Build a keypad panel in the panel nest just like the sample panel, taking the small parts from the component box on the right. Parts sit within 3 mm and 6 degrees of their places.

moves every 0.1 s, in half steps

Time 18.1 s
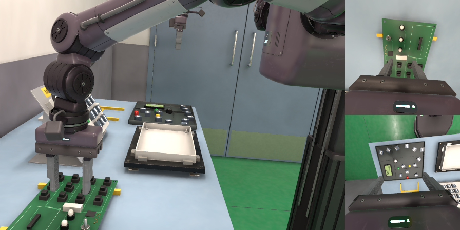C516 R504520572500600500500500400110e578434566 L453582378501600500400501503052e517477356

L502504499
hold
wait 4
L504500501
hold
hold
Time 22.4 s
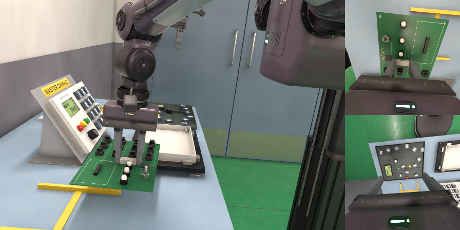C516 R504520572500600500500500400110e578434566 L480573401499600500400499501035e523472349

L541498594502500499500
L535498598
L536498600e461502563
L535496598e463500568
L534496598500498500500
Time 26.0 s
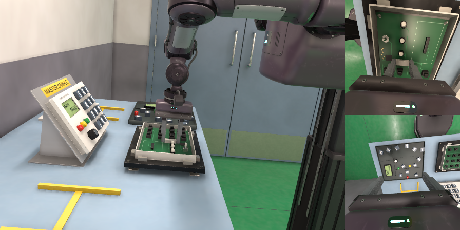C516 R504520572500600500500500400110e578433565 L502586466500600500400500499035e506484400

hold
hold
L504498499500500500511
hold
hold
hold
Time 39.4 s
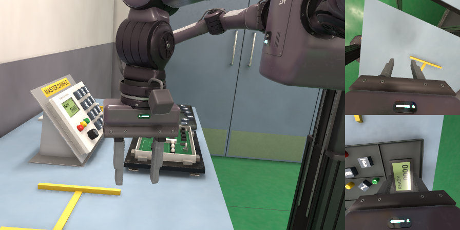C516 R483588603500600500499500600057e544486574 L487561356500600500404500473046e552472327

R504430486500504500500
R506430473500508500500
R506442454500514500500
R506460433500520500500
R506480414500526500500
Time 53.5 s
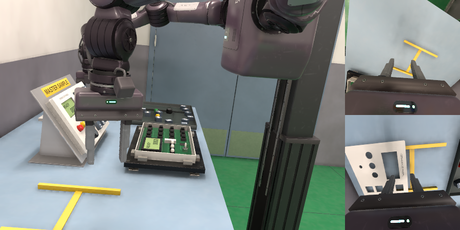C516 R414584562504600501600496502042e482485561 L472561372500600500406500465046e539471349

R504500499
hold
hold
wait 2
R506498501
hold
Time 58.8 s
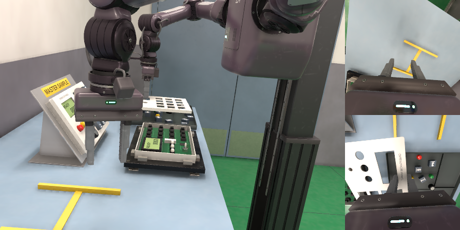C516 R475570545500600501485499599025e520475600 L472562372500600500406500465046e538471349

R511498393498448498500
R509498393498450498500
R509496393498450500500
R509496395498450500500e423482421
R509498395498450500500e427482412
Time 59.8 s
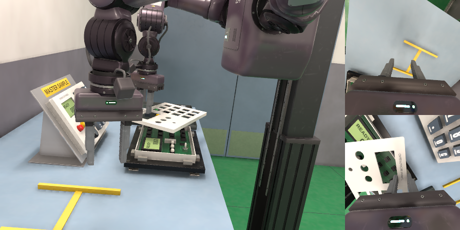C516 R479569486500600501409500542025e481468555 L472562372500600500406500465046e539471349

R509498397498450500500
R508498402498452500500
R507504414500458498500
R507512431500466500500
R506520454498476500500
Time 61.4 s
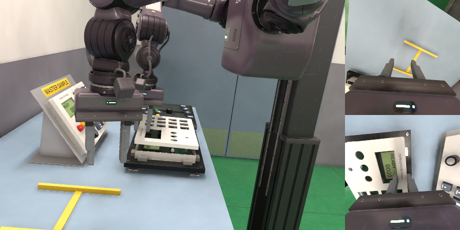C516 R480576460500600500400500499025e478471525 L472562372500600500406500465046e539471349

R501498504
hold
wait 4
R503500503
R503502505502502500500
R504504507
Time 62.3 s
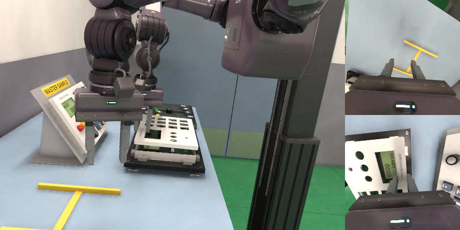C516 R480576460500600500400500500025e477471525 L472562372500600500406500465046e539471349

R503506505
R503508503
R502508502
R502508502
R502508502
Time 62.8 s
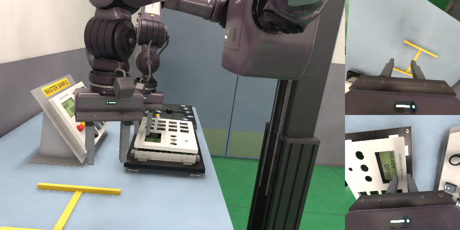C516 R480579461500600501400500500025e477472525 L472562372500600500406500465046e539471349

R502508502
R500508502
R500508502
R503508503
R503508503
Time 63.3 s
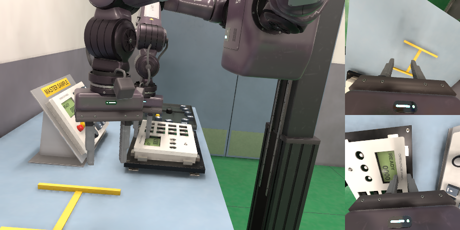C516 R480582460500600500400500500025e477474524 L472562372500600500406500465046e539471349

R503508503
R503508503
R503510503
R502498502500500500500
hold
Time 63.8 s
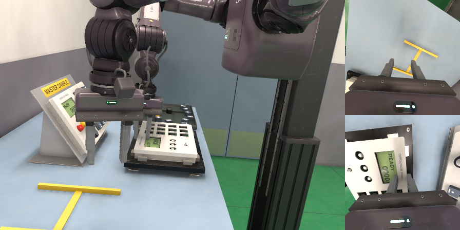C516 R480582460500600501400500500025e477475524 L472562372500600500406500465046e539471349

hold
hold
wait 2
R501498504498500500511
hold
hold
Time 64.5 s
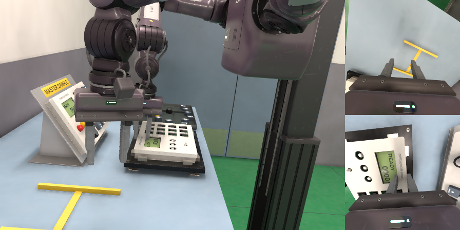C516 R480582461500600500400500500025e477475524 L472562372500600500406500465046e539471349

hold
hold
hold
hold
R502500502
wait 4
R502498502
hold
R502498500
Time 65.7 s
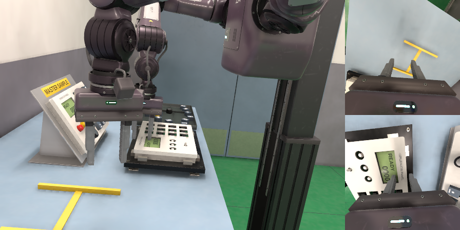C516 R480583461500600500400500500036e477475524 L472562372500600500406500465046e539471349

hold
hold
hold
R501494504
R501490504
R505484503
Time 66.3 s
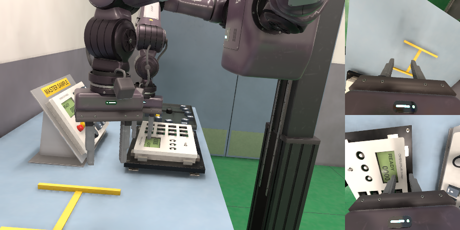C516 R480582460500600500400500500036e477474524 L472562372500600500406500465046e539471349

R509478504
R518478508500500502500
R529480510500500502484
R544486515
R556496520
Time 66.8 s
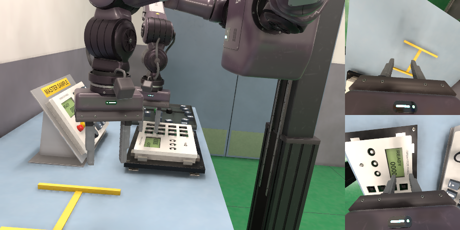C516 R486577462499600500400499500036e477472526 L472562372500600500406500465046e539471349

R558504522
R552510519
R538512514
R527512510
R516510507
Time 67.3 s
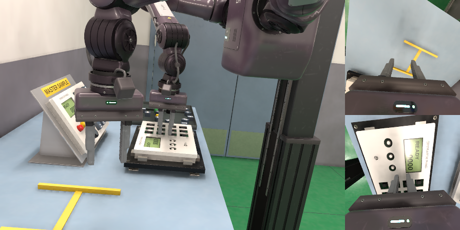C516 R498579466499600500400499500020e477474527 L472562372500600500406500465046e539471349

R507506505
hold
R500500502
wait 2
R502500502
R502504502
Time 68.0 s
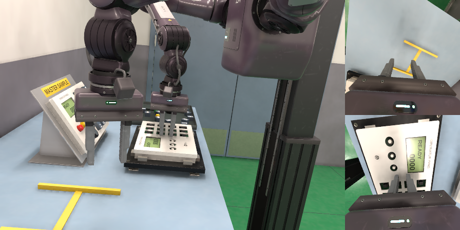C516 R499580466499600500400499500020e477475526 L472562372500600500406500465046e538471349

R500508502
R500508502
R502508502
R502512502
R502516502
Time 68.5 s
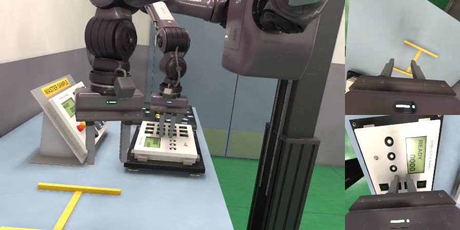C516 R499582466500600500400500500019e477476526 L472561372500600500406500465046e538471349

R502520502
R503524503
R500500502
hold
hold
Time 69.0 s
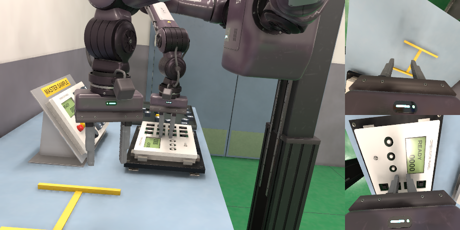C516 R498582466500600500400500500020e477476526 L472562372500600500406500465046e538471349

hold
hold
hold
R505492503
R505482503
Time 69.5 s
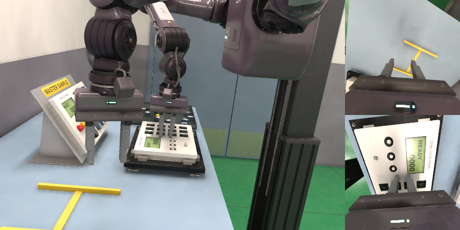C516 R499581466500600500400500500020e477476526 L472562372500600500406500465046e539471349

R503466503
R501452504
R502448502
R502450502
R502462502
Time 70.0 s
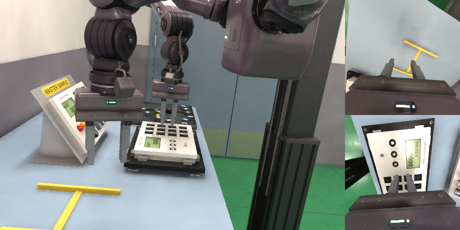C516 R499570466499600500400499500020e478469529 L472561372500600500406500465046e539471349

R500476502
R500488502
hold
hold
hold
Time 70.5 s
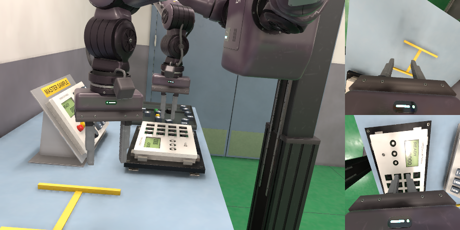C516 R498566466499600500400499500020e478467530 L472562372500600500406500465046e538471349

B497502495
B488509482
B475519464
B465528449
B461532441
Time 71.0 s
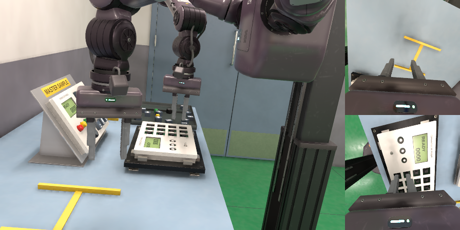C516 R510566468500600500401500512020e493467532 L472561377500600500403500477046e537471346

R508498497500500500500 B461532442
B466527450
B475520463
B488510481
hold
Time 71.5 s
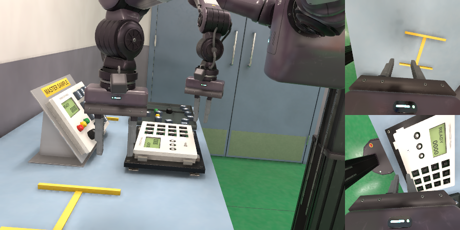C516 R524566466500600501403500526020e520467533 L474562381500600500400500491046e531471343

hold
hold
hold
hold
hold
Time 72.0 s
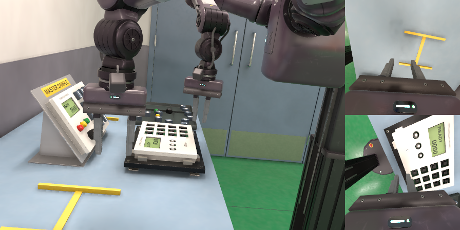C516 R523566466500600500403500525020e519467533 L473561382500600500400500491046e532471343

hold
hold
hold
R501500511500498500518
R502502521
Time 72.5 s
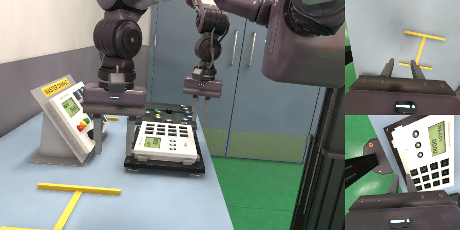C516 R523567468500600500403500525020e520467534 L473562382500600500400500491046e532471343

R500504543500496500500
R495508564500494500500
R492510583498492501500
R492512597498490501500
R493514603500488500500
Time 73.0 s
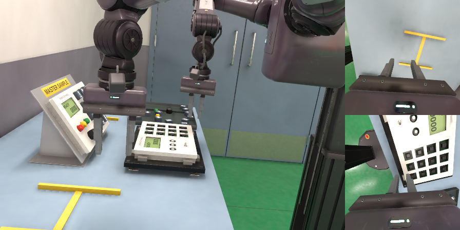C516 R521570488500600500402500517020e527467551 L473562382500600500400500491046e532471343

R491514604500488500500
R491512604500490500500e561496577
R491512604500490500500
R491514604501488502500e571514571
R491514604501488502500e572528564
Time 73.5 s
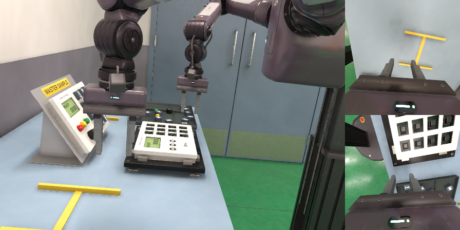C516 R518574517499600499400500507038e545468573 L473562382500600500400500491046e532471342

R493516599502490499500e571534558
R493520590502492499500e561534543
R494528571500492500500e543530527
R496534552500494500500e530534518
R498536530
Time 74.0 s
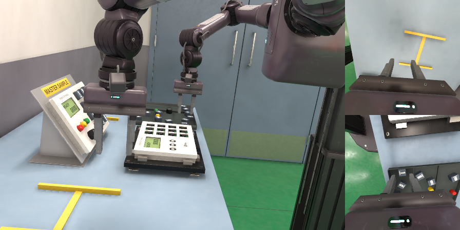C516 R517581536500600499400500500038e561477584 L473562382500600500400500491046e532471343

R500534513
R501524502
R503516501
hold
hold
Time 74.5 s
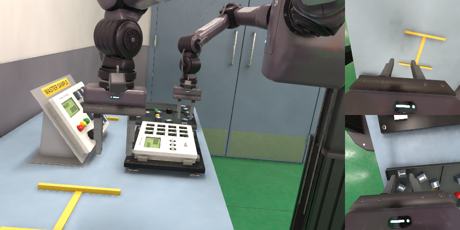C516 R517586537500600500400500500038e560480584 L473561382500600500400500491046e532471342

R502498499
hold
hold
hold
R502500499
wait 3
R503512501500496500500
R504526503500494500500
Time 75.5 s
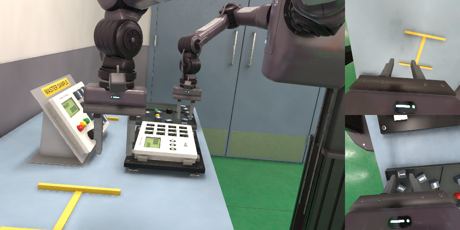C516 R516587537500600500400500499038e560480584 L473561382500600500400500491046e532471343

R505530504
R504526503
R503514501
hold
hold
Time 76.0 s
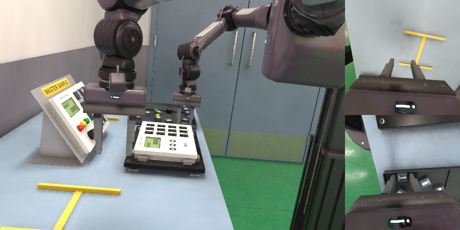C516 R517593537500600500400500497038e558482584 L473562382500600500400500491046e532471342

R503498501501498502462
hold
R502500499500500500500
hold
hold
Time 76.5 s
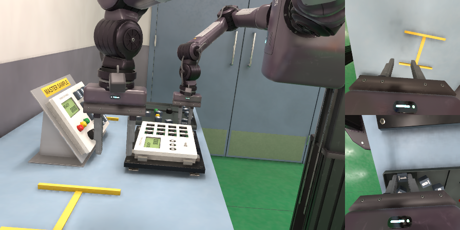C516 R517593537500600500400500497025e558482583 L473562382500600500400500491046e532471342

R501498502
hold
hold
hold
R503490501
R503478501
